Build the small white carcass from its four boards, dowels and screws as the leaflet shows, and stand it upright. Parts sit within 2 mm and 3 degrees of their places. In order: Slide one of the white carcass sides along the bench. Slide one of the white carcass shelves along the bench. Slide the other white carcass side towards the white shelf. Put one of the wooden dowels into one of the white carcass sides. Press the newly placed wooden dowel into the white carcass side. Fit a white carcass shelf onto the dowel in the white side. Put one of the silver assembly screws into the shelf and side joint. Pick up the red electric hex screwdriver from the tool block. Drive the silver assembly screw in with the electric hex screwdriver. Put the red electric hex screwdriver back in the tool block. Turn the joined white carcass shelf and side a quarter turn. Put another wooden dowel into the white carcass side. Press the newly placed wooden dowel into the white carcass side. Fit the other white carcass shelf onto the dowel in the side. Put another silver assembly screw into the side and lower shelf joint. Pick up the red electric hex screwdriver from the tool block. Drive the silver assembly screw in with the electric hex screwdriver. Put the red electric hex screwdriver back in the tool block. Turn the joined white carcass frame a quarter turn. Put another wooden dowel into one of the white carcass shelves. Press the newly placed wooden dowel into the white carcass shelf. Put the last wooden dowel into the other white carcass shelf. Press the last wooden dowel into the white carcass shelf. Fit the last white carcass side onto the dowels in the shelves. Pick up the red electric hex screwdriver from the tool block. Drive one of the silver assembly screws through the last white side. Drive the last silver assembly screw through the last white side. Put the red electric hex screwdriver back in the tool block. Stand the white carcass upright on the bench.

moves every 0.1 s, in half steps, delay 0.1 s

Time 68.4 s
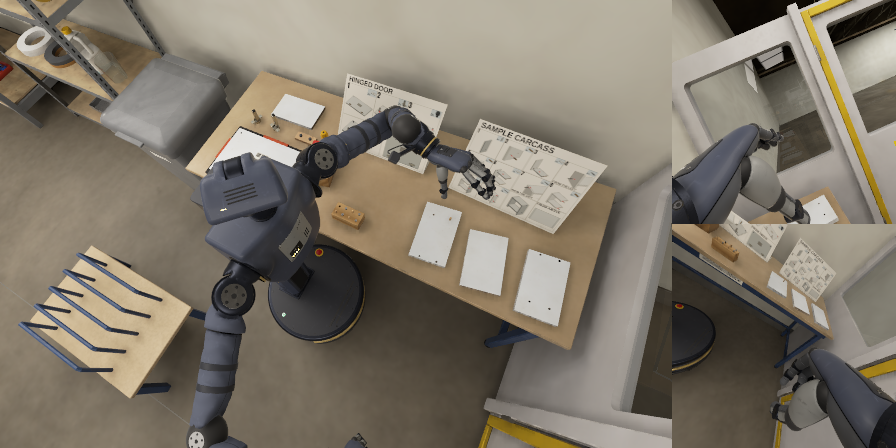C566 R474773203500600501566500575015t515526625i515568626m507543574r490540566l478539560e391727216 L554697352537574444430562536096t515512623i521394624m504394625r487393622l472396602e520734446

R502500502 L501500504500498500500 B500500492
B503500497
B512500500
B526500500
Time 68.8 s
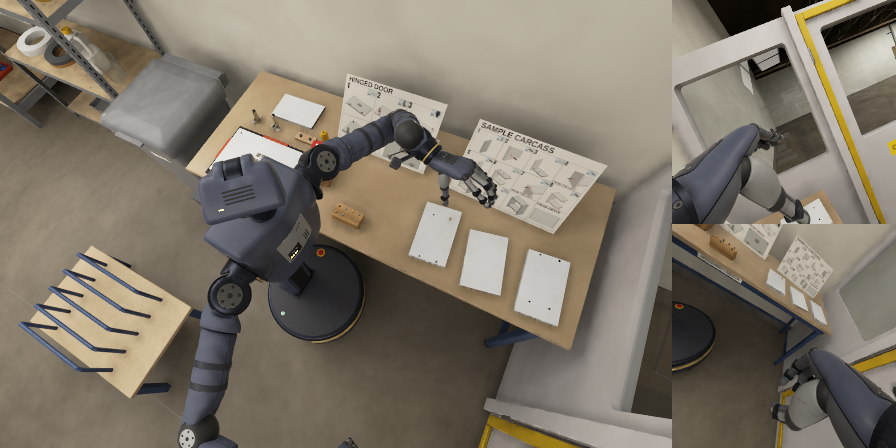C566 R470773201500600501569500572015t515526625i515568626m507543574r490540566l478539560e387727217 L555697348536574443431562538096t515512623i521394624m504394625r487393622l472396602e523734442

R507504495 B539500500
B550500500
B556500500
B559500500
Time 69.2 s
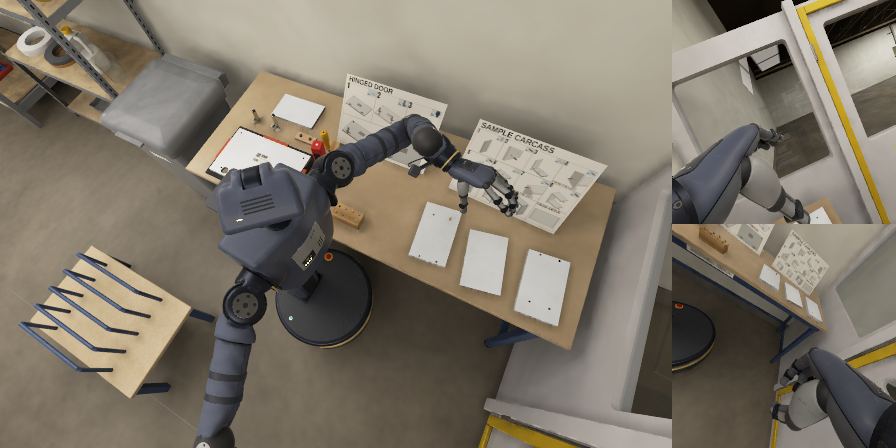C566 R483773193500600500569500572015t515526625i515568626m507543574r490540566l478539560e400727209 L568697340536574443431562537096t515512623i521394624m504394625r487393622l472396602e536734434

B557500500
B552500500
B544500500
B533500500
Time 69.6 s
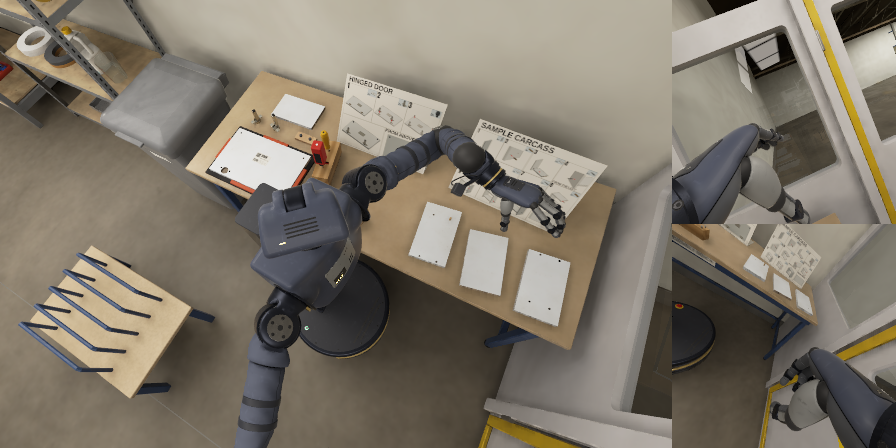C566 R505773180500600501569500572015t515526625i515568626m507543574r490540566l478539560e422727196 L590698327536574443431562538096t515512623i521394624m504394625r487393622l472396602e558734422

B518500500
B505500502
B500500509
B499500520
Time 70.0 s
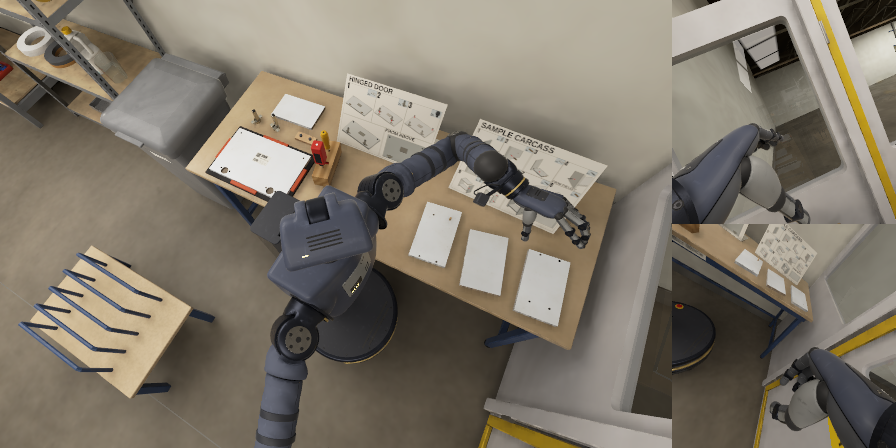C566 R514774175499600501569500573015t515526625i515568626m507543574r490540566l478539560e430727191 L599698322535574443431562538096t515512623i521394624m504394625r487393622l472396602e566734417

R504500501 B499500532
L508504500 B500500542
L503502503 B501500551
R502498502 B500500559
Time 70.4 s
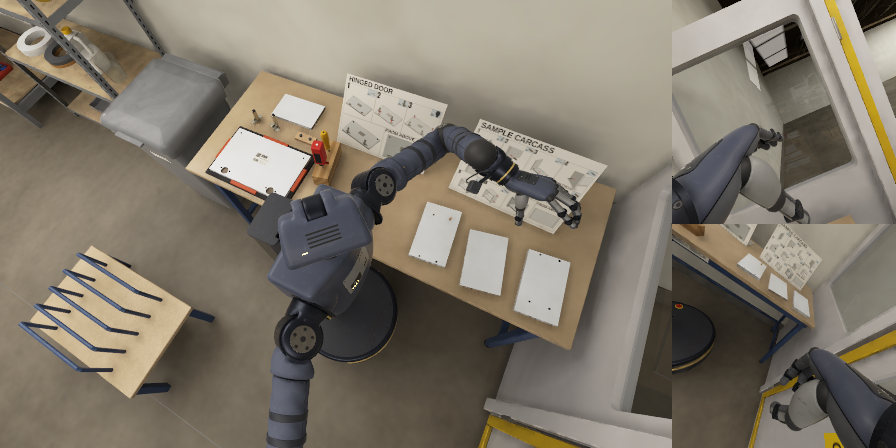C566 R526773181500600501562500578015t515526625i515568626m507543574r490540566l478539560e442727189 L598698335541574447428562531096t515512623i521394624m504394625r487393622l472396602e557734426

B499500566
L497498503 B500500571
R500500502 B500500575
R502500502 B500500577
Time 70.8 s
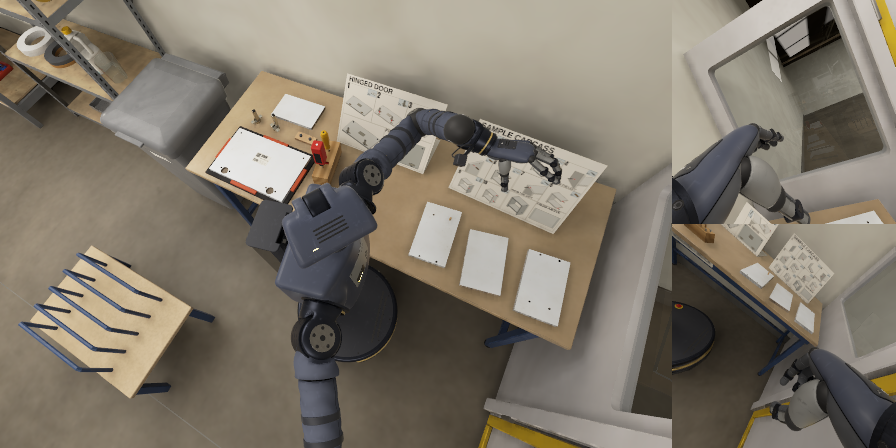C566 R554773198500600501545500589015t515526625i515568626m507543574r490540566l478539560e470728189 L593697363551574456423562516096t515512623i521394624m504394625r487393622l472396602e536734444

B500500577
L498500502 B500500576
B500500574
B500500569
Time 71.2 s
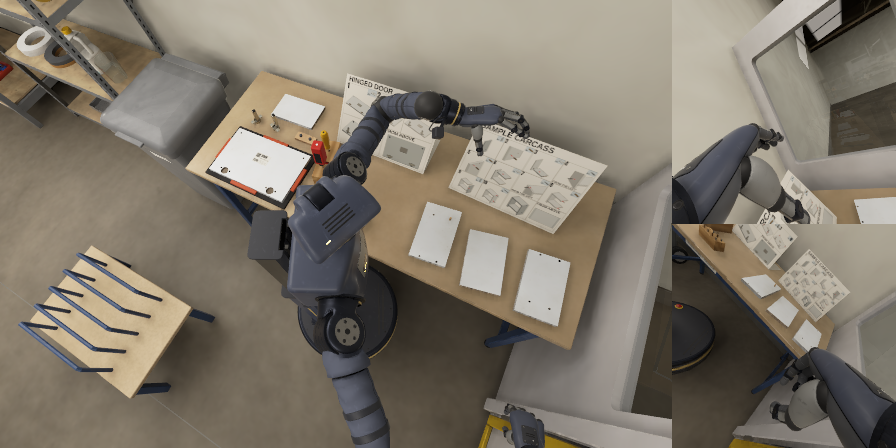C566 R583773224499600500523500597015t515526625i515568626m507543574r490540566l478539560e503728196 L582697394559574469422562498096t515512623i521394624m504394625r487393622l472396602e506734460

B500500562
L500500498 B500500555
R498500498 B500500547
B500500537
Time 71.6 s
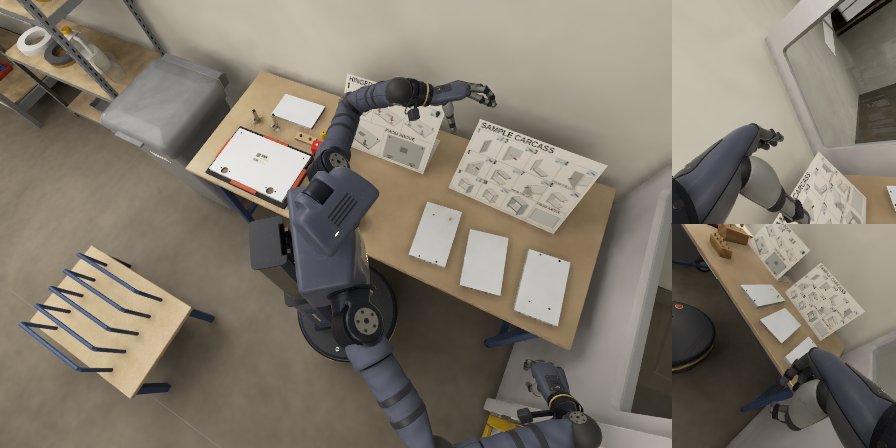C566 R601773251499600500504500600015t515526625i515568626m507543574r490540566l478539560e528728208 L567698417564574481423562483096t515512623i521394624m504394625r487393622l472396602e480734467

R498500498 L500500498 B500500527
B500500516
R499500496 L503500497
hold
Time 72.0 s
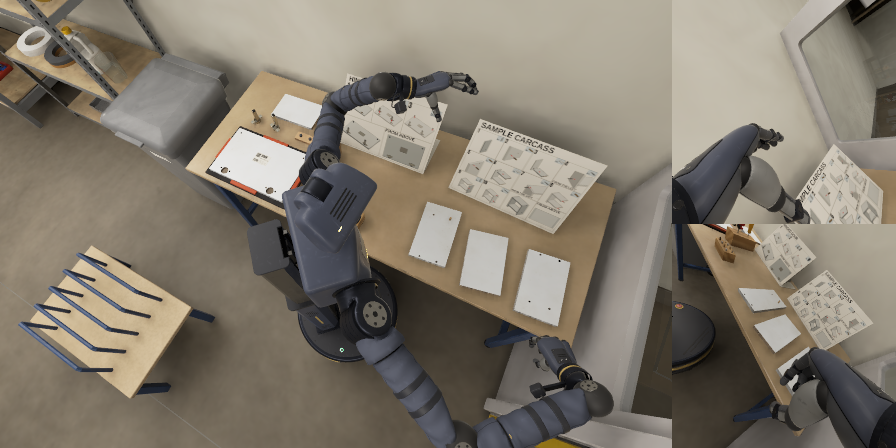C566 R607773264499600500495500600015t515526625i515568626m507543574r490540566l478539560e538727214 L559698426566574487425562476096t515512623i521394624m504394625r487393622l472396602e468734468

hold
hold
R500500500
hold
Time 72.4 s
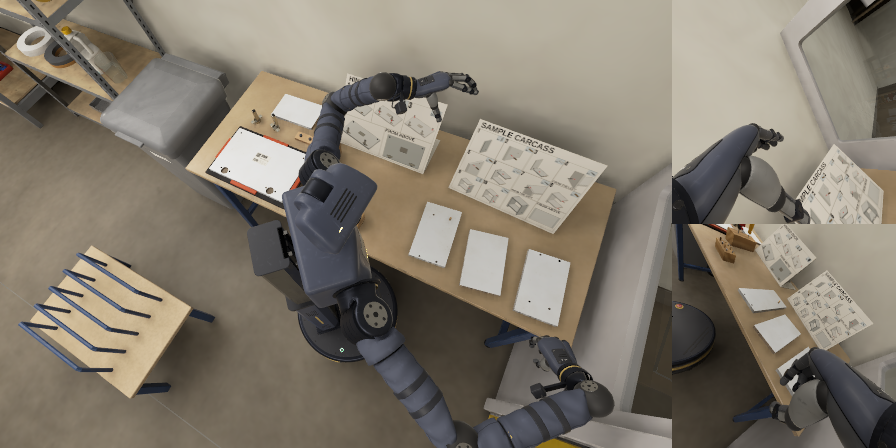C566 R607773263499600500495500600015t515526625i515568626m507543574r490540566l478539560e538727214 L559698426566574487425562476096t515512623i521394624m504394625r487393622l472396602e468734468

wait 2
Rt500498500i500503500m500500501
Rt499489502i500514502m499499513r500499506l501499501
Rt499475501i500526501m498515536r499505532l502498518
Rt500468499i504529499m496547547r496533553l498515542
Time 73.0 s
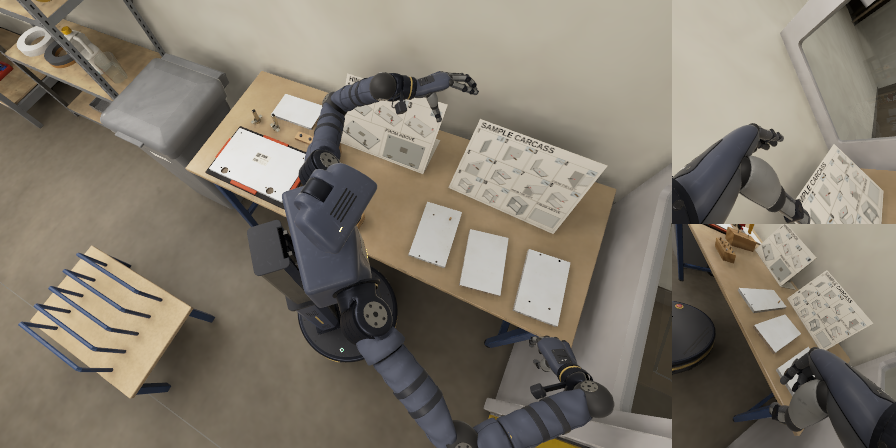C566 R607773263499600500495500600020t515523625i515573627m506543578r490540567l479539560e538727214 L559698426566574487425562476096t515512623i521394624m504394625r487393622l472396602e468734468

Rt501473497i504522497m498560534r497561546l493549544
Ri505512497m500540513r499556521l492561523
Rm501522500r500529502l496542502
Rr500514498l499521493
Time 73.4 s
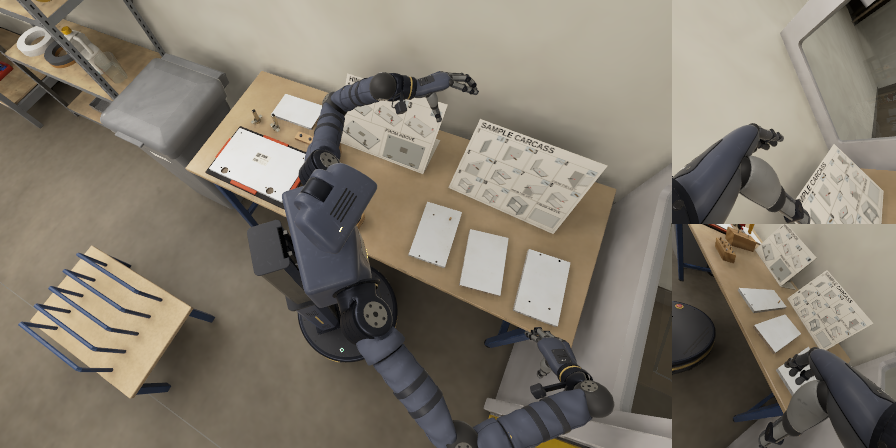C566 R607773263499600500495500600096t515490624i519603625m503598626r487593624l473582610e538727214 L559698426566574487425562476096t515512623i521394624m504394625r487393622l472396602e468734468

Rl500509495
Rl500506497
R498504508502502500500t500511501i500496500m500493500r500494500l500499501 L505506497500502500500t500495501i500505501m500506500r500506500l500504502
R497518530509506498500t500517501i500489500m500487500r500488500l500492504 L518528485502506500500t500489501i500512501m500512500r500512500l500509505
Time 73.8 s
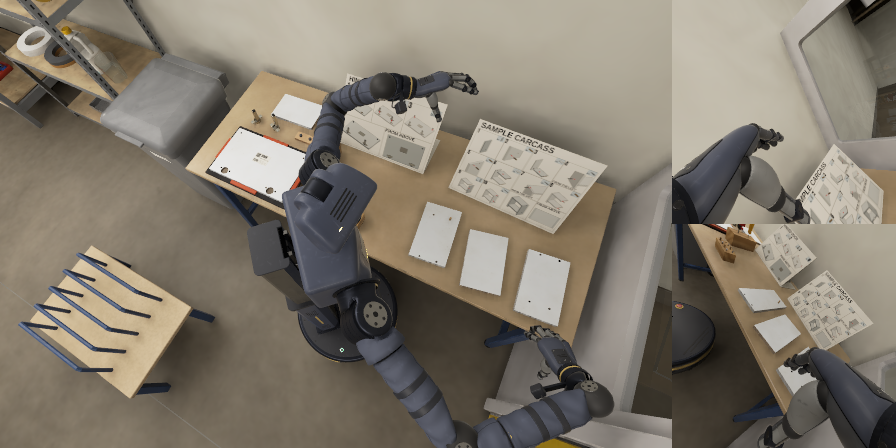C566 R607773263499600500495500600096t515488623i521603625m504606625r487606622l472603603e538727214 L559698426566574487425562476096t515512623i521394624m504394625r487393622l472396602e468734468

R496534554515510497500t500516501m500487500r500489500 L532550474506512501500t500488501i500513501m500512500r500512500
R495544571519514498500t499513500i500494498m500488500r500489500l500493503 L543566464505516503500t500487500i500511500m500512500r500512500l501506503
R494550583521516496500t499507500i500492499m500489500r500489500l501492503 L548574459505518503500t500488500i500511500m500512500r500512500l501509503
R491552586523518497500t500509500i500497500m500498500r500493500l501493503 L550576458508520502500t500492500i500504500m500502500r500506500
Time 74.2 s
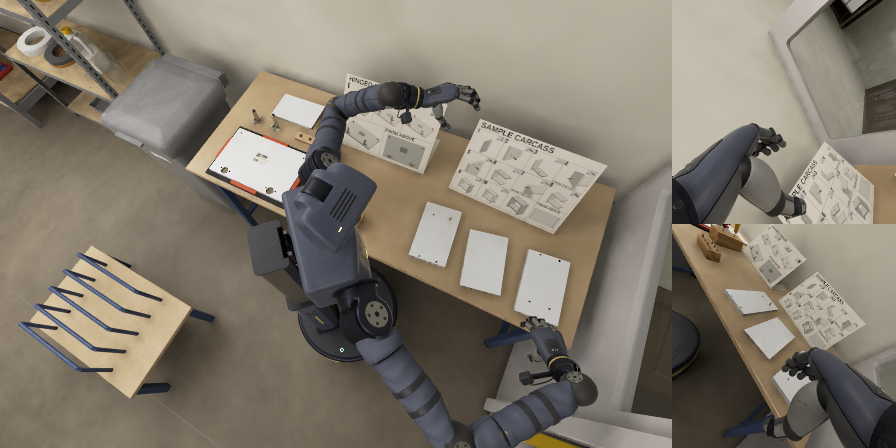C566 R606779274501600510502490599070t515506624i521591625m504591625r487593622l472595607e537731214 L565707421563576484423561484075t515498624i521409626m504408625r488407622l472405607e471740466

R491552586524518495500t500501500i500498500m500499500r500499500l500494501 L548576459508520502500t500499500m500501500r500501500l500506501
R491552586524518495500t500504500i500497500m500498500r500497500l500496500 L548576459506518501500t500495500i500502500m500502500r500502500l500504500
R491552586524516495500t501518498i500488500m500493500e503536515 L548576457506518501500t501476497i500513499m500509499r500503500
R494552585524516495500t500499500i500497500m500497500e504540519 L550576458508520502500t500498500i500503500m500504500
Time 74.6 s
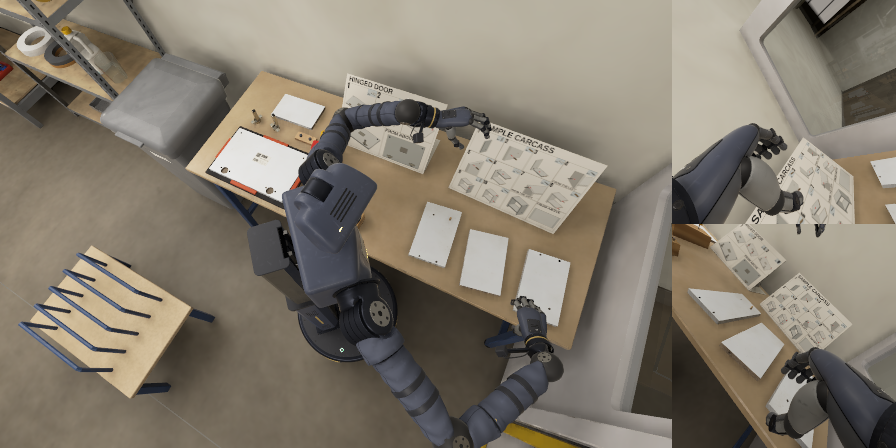C566 R604791294506596526515473595059t515512624i521586625m504586625r487586622l473586609e536738215 L576724411559578479420561499062t515491624i521414626m504413625r488414622l473414609e476749461

R494550583523516497500 L550576458507520504500i500499500m500502500r500502500
R492546572521516496500 L550578458505518503500m500499500r500501500
R494534556515512497500 L548576457506518501500m500499500
R496518530507506497500 L548576457508520502500
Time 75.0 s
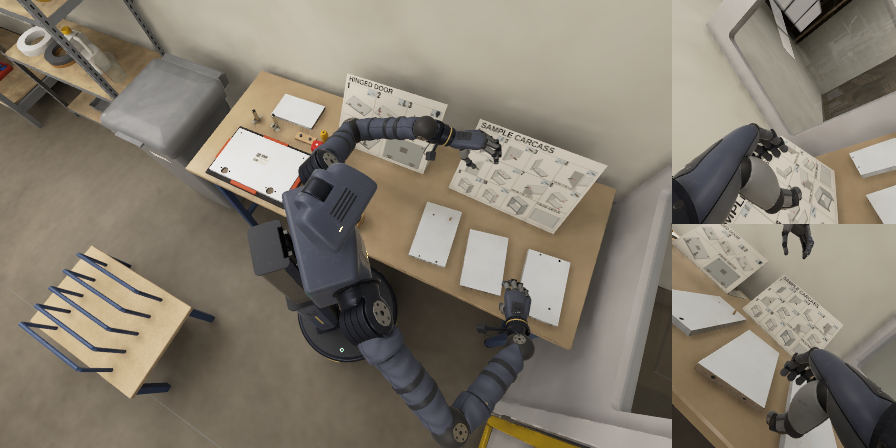C566 R603802312512590541525457587055t515512624i521583625m504583625r487583622l473586609e536748220 L587742402554580474420558514055t515488624i521418626m504418625r488417622l473415609e483756455

R498504508502502498500t500499500 L548576459508520502500
L550576460506518501500
L550576458506518501500
L548576457508518502500
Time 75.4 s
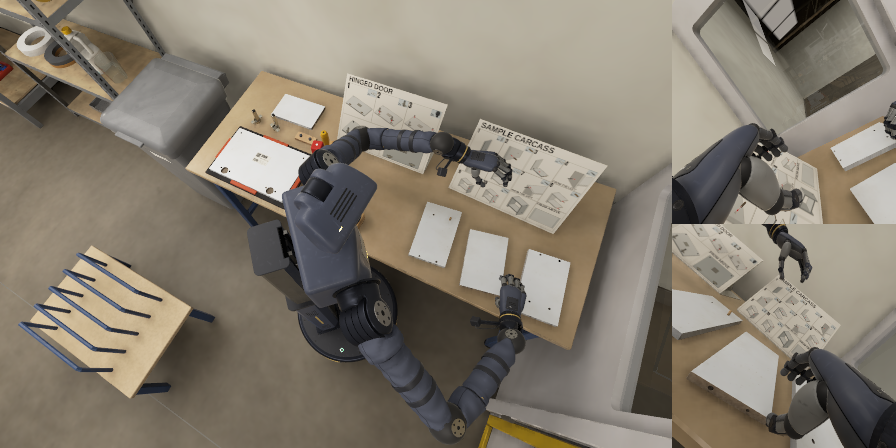C566 R603804316514589543528454585057t515511624i521583625m504583625r487583622l473586609e536751222 L598759392548583471422556529056t515489624i521418625m504417625r488417622l473415609e490761449

L550574460508518502500
L550576458505520503500
L550576458505520503500
L550574458508518502500
